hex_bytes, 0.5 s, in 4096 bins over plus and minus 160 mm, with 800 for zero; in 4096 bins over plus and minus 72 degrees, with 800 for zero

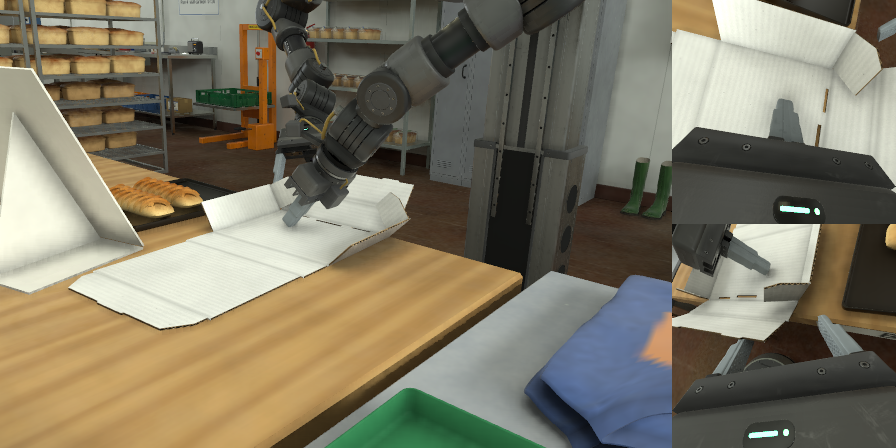R -58 258 1108, -7 65 -76, -96 17 23, 91. L -66 287 945, -51 78 36, 58 1 82, 0. Base. Camera 305, 1 30 95, 100 -3 0

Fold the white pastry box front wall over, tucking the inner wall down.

A248AF8E29187B286B11A800800800800800800FFE800800800
